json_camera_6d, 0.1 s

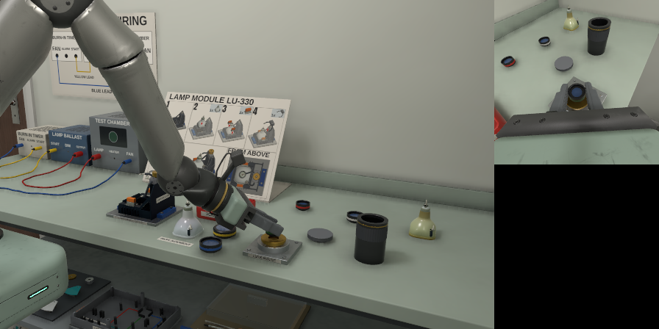R 53 125 893, 82 47 34, 24 26 -94, 31. Base. Camera 405, 2 -97 -26
{"arm": {"position": [0.053, 0.125, 0.893], "rotation": [0.524, -0.846, -0.097, 0.241, 0.256, -0.936], "gripper": 0.031}, "base": [0.000, 0.000, 0.000]}

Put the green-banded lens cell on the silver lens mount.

{"arm": {"position": [0.054, 0.130, 0.894], "rotation": [0.524, -0.846, -0.097, 0.241, 0.256, -0.936], "gripper": 0.020}, "base": [0.000, 0.000, 0.000]}
